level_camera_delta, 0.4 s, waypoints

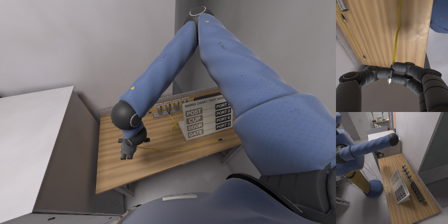R -223 595 288, -41 87 26, 6 31 -95, 4, tips 0 -16 158, 15 11 160, -15 12 160. Base. Head -15 48. Camera 842, 0 75 66, 100 0 0

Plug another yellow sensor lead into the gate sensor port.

R423435489500500501496t500506497i500495498m500494497 B500500500
